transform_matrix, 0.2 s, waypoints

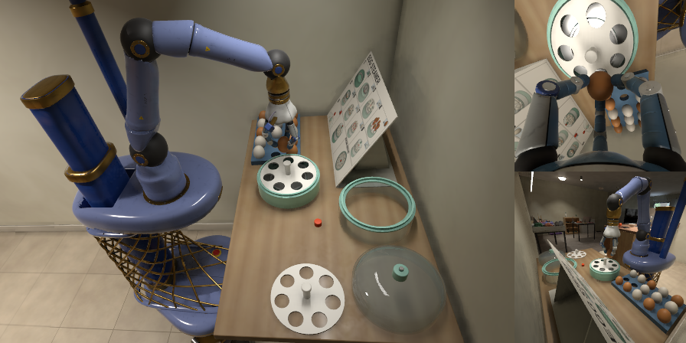R 460 90 166, 0 1 -100, -72 69 0, 37, tips 0 -26 146, 23 13 146, -23 13 147. Base. Camera 582 -702 780, -20 71 -67, 98 15 -13
matrix: -0.693 -0.721 0.002 0.460 -0.721 0.693 0.005 0.090 -0.005 0.002 -1.000 0.166; gripper: 0.037; thumb: 0.000 -0.026 0.146; index: 0.023 0.013 0.146; middle: -0.023 0.013 0.147
base: 0.000 0.000 0.000

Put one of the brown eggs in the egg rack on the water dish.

matrix: -0.775 -0.632 -0.001 0.479 -0.632 0.775 -0.003 0.046 0.002 -0.002 -1.000 0.167; gripper: 0.022; thumb: 0.000 -0.021 0.144; index: 0.015 0.009 0.143; middle: -0.014 0.008 0.144
